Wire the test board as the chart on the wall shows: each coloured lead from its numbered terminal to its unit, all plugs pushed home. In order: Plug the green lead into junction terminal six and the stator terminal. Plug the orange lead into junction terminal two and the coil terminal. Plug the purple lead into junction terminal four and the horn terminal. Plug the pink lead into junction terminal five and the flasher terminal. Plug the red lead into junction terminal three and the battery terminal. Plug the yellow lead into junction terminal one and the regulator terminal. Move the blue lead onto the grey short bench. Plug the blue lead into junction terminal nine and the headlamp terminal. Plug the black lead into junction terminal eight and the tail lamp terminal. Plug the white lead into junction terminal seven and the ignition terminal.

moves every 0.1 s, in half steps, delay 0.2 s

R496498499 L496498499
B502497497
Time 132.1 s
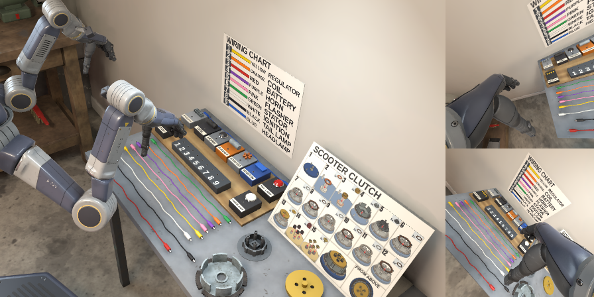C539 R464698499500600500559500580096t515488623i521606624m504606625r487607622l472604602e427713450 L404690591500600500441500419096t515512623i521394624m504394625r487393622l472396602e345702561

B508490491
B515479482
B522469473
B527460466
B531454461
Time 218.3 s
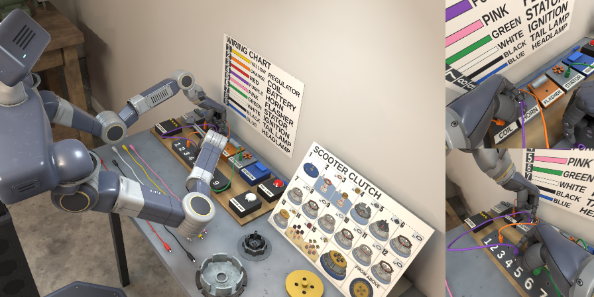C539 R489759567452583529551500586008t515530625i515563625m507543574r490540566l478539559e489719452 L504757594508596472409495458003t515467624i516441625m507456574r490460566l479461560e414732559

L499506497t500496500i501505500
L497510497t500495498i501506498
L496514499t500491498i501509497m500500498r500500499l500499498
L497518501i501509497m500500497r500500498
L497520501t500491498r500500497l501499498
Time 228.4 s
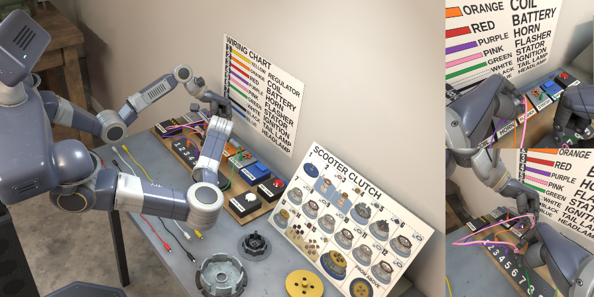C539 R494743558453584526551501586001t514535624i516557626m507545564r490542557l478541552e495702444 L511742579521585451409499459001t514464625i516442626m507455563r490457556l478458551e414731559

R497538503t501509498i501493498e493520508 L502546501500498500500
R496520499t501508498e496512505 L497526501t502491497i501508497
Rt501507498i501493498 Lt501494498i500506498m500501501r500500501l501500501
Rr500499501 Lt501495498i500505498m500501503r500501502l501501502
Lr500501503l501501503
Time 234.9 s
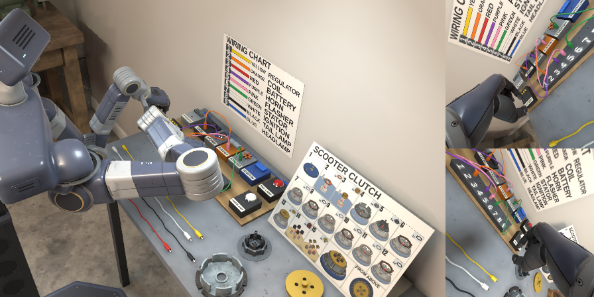C539 R487735509520594472571505570007t515531624i515563626m506544575r490540566l479540559e493669436 L448733578481593530415500447007t515469624i515437626m506456574r490460566l479461560e399749549

R465536435480506478500e498490556 L400540477526496515500
R465544435478506478500e496502581 L407548475526496515500
R464554439477508475500e497514609 L414554473528496518500
R465562442477508475500e479522636 L417562472530496519500
R462568449475508473500e463538659 L423570472530496517500
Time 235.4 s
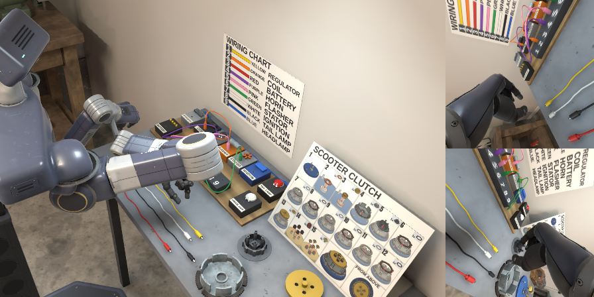C539 R478744490536581454576503565007t515531624i515563626m506544575r490540566l479540559e493666448 L421743573468580550418502444007t515469624i515437626m506456574r490460566l479461560e374761536

R460572457475508473500e441558666 L429578472530496517500
R463572466479508476500e430570643 L445578475526496515500
R472570476482506479500e444582597 L464570481521498513500
R480560483487504487500e464578551 L477558486514498509500e475490498
R486544487e483554520 L484544490e472484490
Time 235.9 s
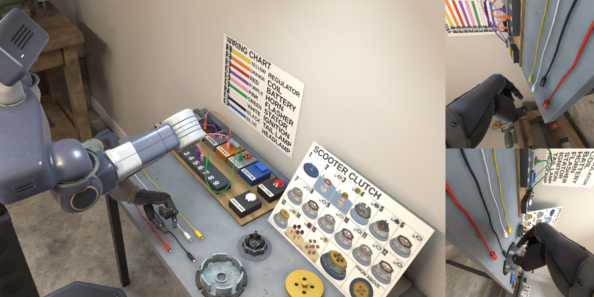C539 R469762477550559437580496560007t515531624i515563626m506544575r490540566l479540559e481679487 L402762567455559567419505442007t515469624i515437626m506456574r490460566l479461560e333757524

R492526491e494528504 L489526494
R496510494e497506503 L493510496
hold
hold
R498500499 L500500500
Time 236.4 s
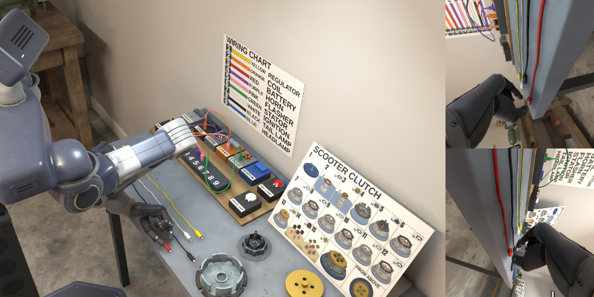C539 R467770475551555434581496559007t515531624i515563626m506544575r490540566l479540559e476691495 L399770565453554570419505441007t515469624i515437626m506456574r490460566l479461560e326754523

R496506494 L501508503
R493512489 L501516503500502500500
R494520492 L499524502
R497526497 L500528500
R498518499 L500518500
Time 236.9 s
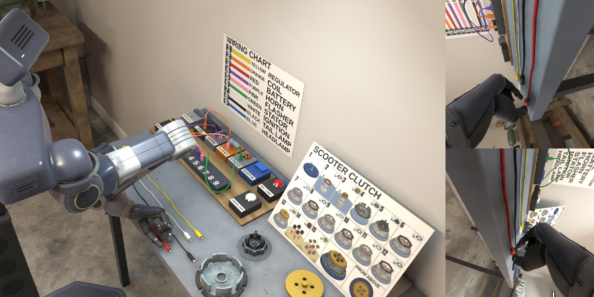C539 R466772474551555434581496559007t515531624i515563626m506544575r490540566l479540559e475693495 L400773566454555570419505442007t515469624i515437626m506456574r490460566l479461560e326753523

hold
Rt502499500
Rt503499500 Lt503500501
Rt503504500i501495500 Lt503497501i501505500
Rt502504500i501494500 Lt503496501i501506500
Lt503494500i501507500
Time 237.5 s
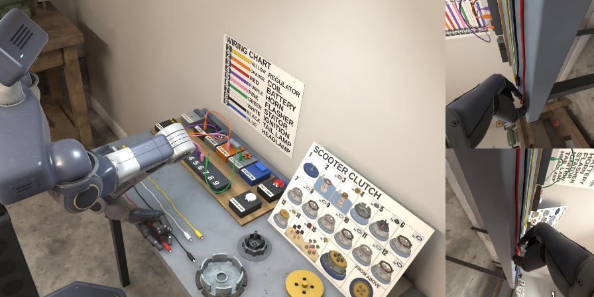C539 R466775473552554434581495559007t513531624i515563626m506544575r490540566l479540559e474696495 L400775566454554570419506442007t513469624i515437626m506456574r490460566l479461560e325753522

Rt502505500i501492499 Lt502492499i501509499
Ri501491499 Lt502492499i501510499
R499504497t501504500i501491499 Lt502495500
R499504497499502502500t501501500 Lt502494498i502510496
Rt502506498i502490496m500500499r500500499 Lt503489496i503515494m500500497r500500497l500499498
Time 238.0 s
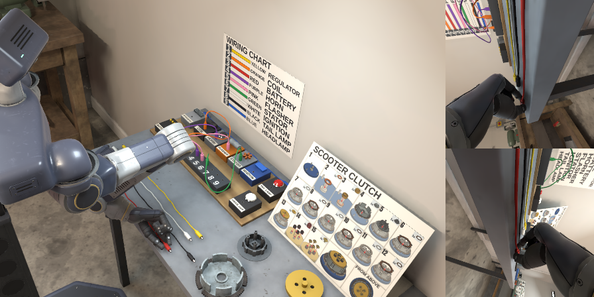C539 R466775474552554434580495559001t513536625i515560627m506544575r490540566l479540559e474696495 L400775566454554570419506442000t513464625i515441627m506456574r490460566l479461560e326753523

Rt503511496i503485494m500500497r500500497l500500498 Lt503485494i503518492l501500497
R501496498t503513496i503484494 L498500499t503488496i503517494m500500497
R501486503501500503500t502510497m500500497r500500497l501500497 L502490501t502490497m500500497r500500497l501499497
R509470510503498503500i502486496m500500497r500500497 L511472504494500498500i503516495m500500497l501500497
R517454518508498507500t501507498i501491497m500500497l501501498 L520454509492500493500t502493498i502511497m500500497r500500497
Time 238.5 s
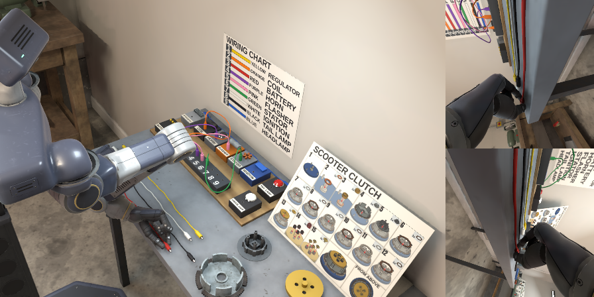C539 R467774474551554433581496559000t515537624i516558626m506544572r490540564l478540557e475695495 L400775567454554570419505442000t514463624i516441626m506456571r490460563l479461557e326753523

R525436532516496514500t501504499i501494498m500500497r500500497l500500498 L533434522484500484500t501495498i501507498m500500497r500500497l500500498
R531422544523492518500i501494498m500500497r500501498e533374435 L542420533478502478500r499499498
R536422555526490517500t501506498l500500499e522368423 L547422537479502476500t501493498m500500499l499499500
R536428563526492515500m500500499r500502500e524396405 L548428538481502475500r499499501
R534432569525492515500e532440388 L554430541481502475500
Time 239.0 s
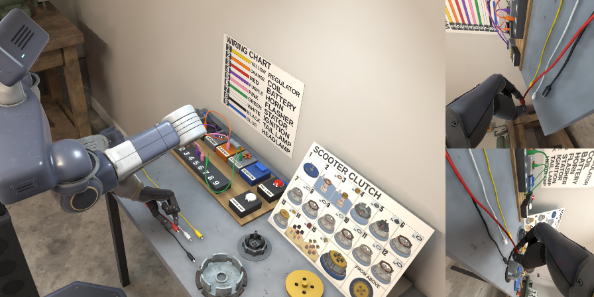C539 R473759483547569444579496562001t515535625i516557626m507544567r490540560l479540554e482674486 L409759572462569562419508442001t514465625i516443626m507456567r490459559l479460553e336758523

R532436572525490515500e537480386 L557434545481504475500
R533444577525490515500t500507498m500500501e530502400 L557440543483504475500
R530452580525490515500t500508498i501493498m499500500r500500499e525518422 L555450542482504477500m500500501l501500501
R522456586525490515500t500509498i501492498m500500499l500501499e515518448 L552458545481504476500
R512460589524490517500t501510497i501491497m500500498r500501498e507512473 L547464548479506476500
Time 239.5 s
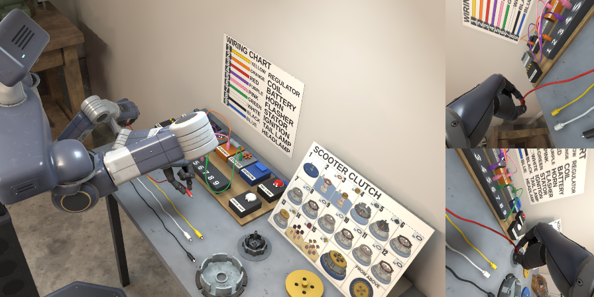C539 R482742504540585466574493567001t514535624i516558626m507544567r490542560l479540554e489659458 L426743583482585549420516442001t514465625i516443626m507456567r490459560l478460554e365762532

R505466592523488518500i501489497m500500497r500501498l500501498e506512487 L543470546478506478500t501491498
R502474594523488520500r500501498e508518496 L540472545477506480500i501508498r500500499l500500499
R504482594522486522500m500501498r499501498l500501498e507524504 L538480543475506481500t501490497i501509497m500500499
R503490596521486526500m500501498e509534510 L536490542473506480500t501491497m500500498r500499498l500499498
R500494593520488528500e509540516 L535496541472506482500i501510497
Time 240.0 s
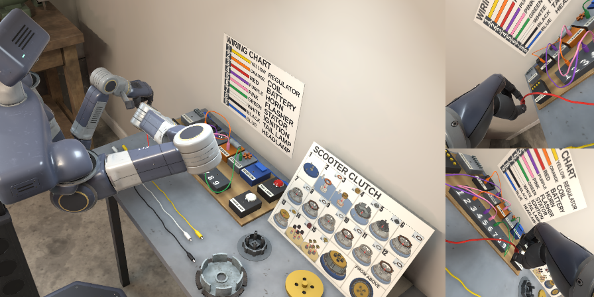C539 R485733530526596489568490573000t514536624i516557626m506544564r490543558l478541552e492663451 L439734596502596529421519442000t514464625i516442627m507456568r490459560l478460554e384757545

R496500585520488528500e509546518 L530500537471506486500t501492498i501509498
R494508578519488530500e509552516 L526506534471504486500i502509497
R495518570517488531500e508552513 L523512533468504487500
R496524560517490531500 L518516527468504487500t502493498i501506498
R497528552514490532500 L514520522470504490500m500500501r500501501l501501501
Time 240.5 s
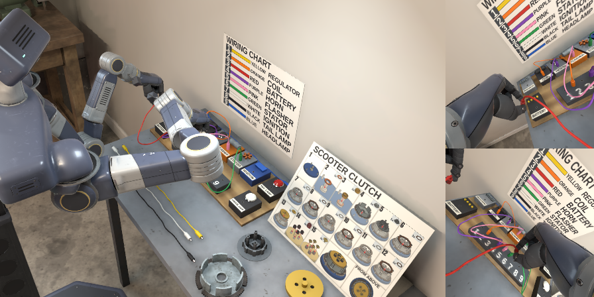C539 R484733555500600507561494579001t514536624i516557626m506545563r489543557l478542551e494673455 L449735605517599501420514441001t513465625i516443626m507456566r490458558l478459553e393750554

R496532543514490532500 L513526519470502490500t502492498m500500502
R499534535516492533500 L511530517470502490500r500501502l501501502
R499538527516492533500 L506534513470502490500
R500544519515492530500t501508498i501492497r500500499 L503538510472502488500
R500548513515494524500t501507498i501493497m500499500e491568497 L501544509476500490500
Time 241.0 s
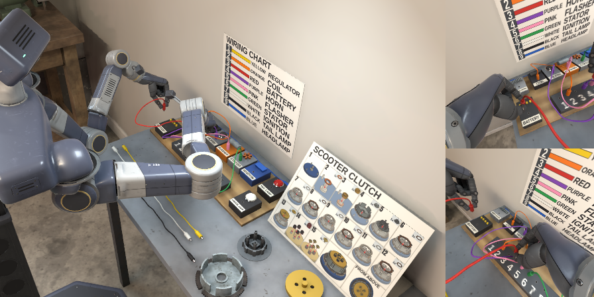C539 R483741569469593520554500584001t514536624i516557626m506545563r489543557l478542551e495690457 L453742610526592471419504441001t514465625i516442626m507456567r490459560l479460554e395747559

R501550509513496517500t501505499i501495498m500499502r500499501l501499501 L499548508482500492500
R500544506508498509500i501493498m500499503r500499503l501499502 L500542506491500495500
R499536504m500499504l501499503 L501536503
R497520501r500499502 L500520500
hold
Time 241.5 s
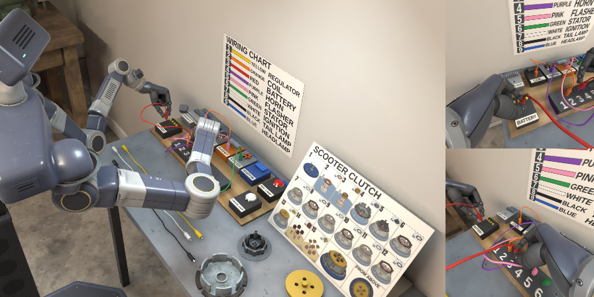C539 R483753573453584527550501587001t514535625i516557626m506544565r490542558l478541552e492707457 L454753612532584456419500441000t514465625i516442627m507456568r490459561l479460555e393748559

hold
hold
hold
hold
hold
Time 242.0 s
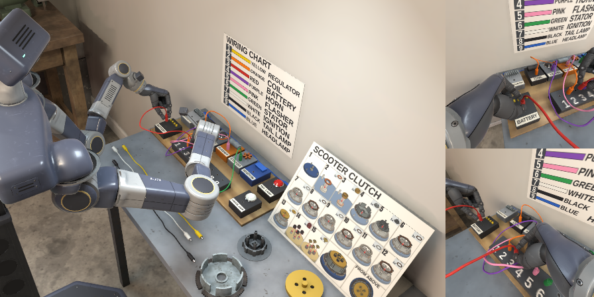C539 R483755573453584527550501587001t514534625i516557626m506544567r490541560l479541554e492709457 L454755612532584456419500441000t514465625i516442627m507456568r490459561l479460555e393749558

hold
hold
L499500497
R502502501497500503500 L496506492
R504504506494500506500 L493510489499500502500
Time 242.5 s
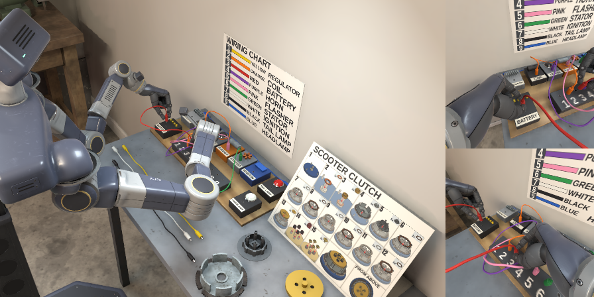C539 R483755573453584527550501587001t514534625i516557626m506544567r490541560l479541554e492709457 L454755612532584456419500441000t514465625i516442627m507456568r490459561l479460555e393749558

R502504505494500504500 L494508492
R499502502 L497506497
R498502499 L499506497
R499504497 L497506497
R499506496 L497506497
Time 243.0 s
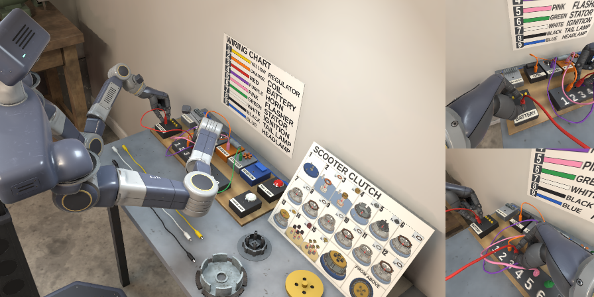C539 R484756574450583524550505586001t514534625i516557626m506544567r490541560l479541554e491709460 L454758611531584456419499441000t514465625i516442627m507456568r490459561l479460555e392750556

R501506496 L498506499
hold
hold
hold
hold
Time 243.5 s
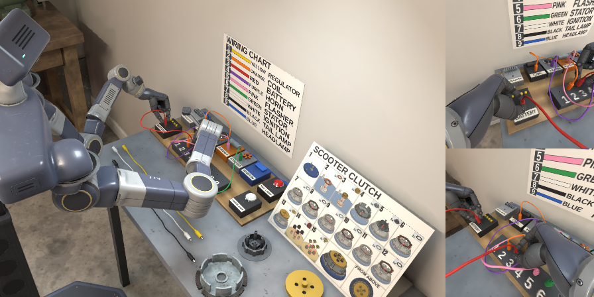C539 R484757574450584524550505586001t515534625i516557626m506544567r490541560l479541554e491709460 L453759611531584456419499441000t514465625i516442627m507456568r490459561l479460555e391751556

L499500497
hold
R499492497
R499482497
R498482499
R498492499
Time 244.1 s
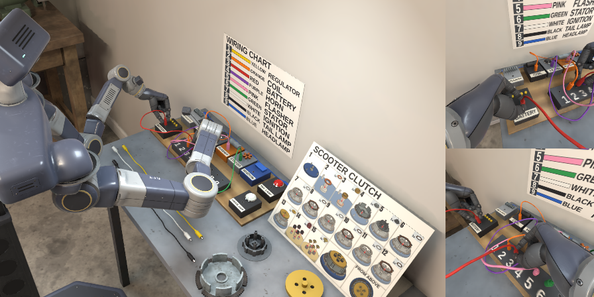C539 R484757573450584524550505586001t515534625i516557626m506544567r490541560l479541554e491709460 L453759611531584456419499441000t514464625i516442627m507456568r490459561l479460555e391751556

hold
hold
hold
hold
hold
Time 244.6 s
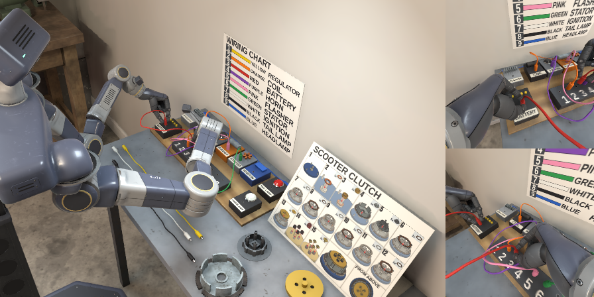C539 R484755574450584524550505586001t514534625i516557626m506544567r490541560l479541554e491708460 L453759611531584456419499441000t514465625i516442627m507456568r490459561l479460555e391751556

hold
Lt500493498i501507498
R499502497
R501508498e500498506
R501510498
R499508497
